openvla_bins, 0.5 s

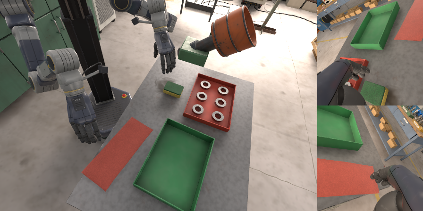R -235 70 586, -8 57 82, 40 77 -50, 96, tips 15 -12 123, 21 106 124, 4 106 125, -13 107 122, -28 104 102. L 7 -201 761, -8 57 82, -39 -77 50, 96, tips 15 12 123, 21 -106 124, 4 -106 125, -13 -107 122, -28 -104 102. Camera 1511, 7 -57 -82

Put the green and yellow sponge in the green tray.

128 128 128 128 128 128 255 128 128 128 128 128 128 128 128 128 128 128 128 128 128 128 133 135 133 122 152 135 250 128 125 129 128 131 129 128 129 128 128 133 128 128 131 130
